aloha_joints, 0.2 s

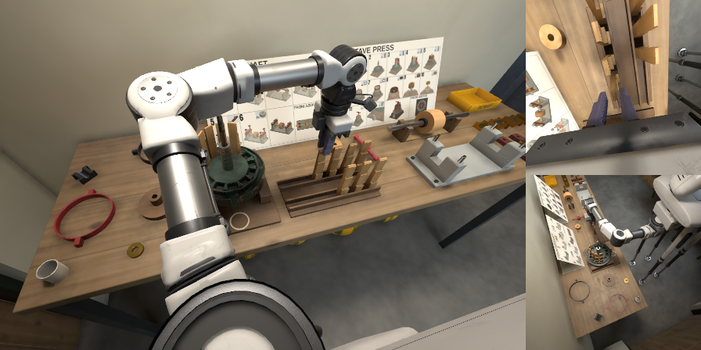R joints -14 107 89 98 72 88 6, 650 -311 990, -1 -1 -100, -100 0 1, 22. Torso joints 629. Base. Camera 245 -20 1416, 63 -17 -76, -26 -96 0
[-0.237, 1.866, 1.562, 1.709, 1.263, 1.530, 0.105, 0.20, 0.629, 0.000, 0.000, 0.000]

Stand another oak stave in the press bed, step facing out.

[-0.238, 1.852, 1.578, 1.720, 1.280, 1.513, 0.100, 0.20, 0.629, 0.000, 0.000, 0.000]
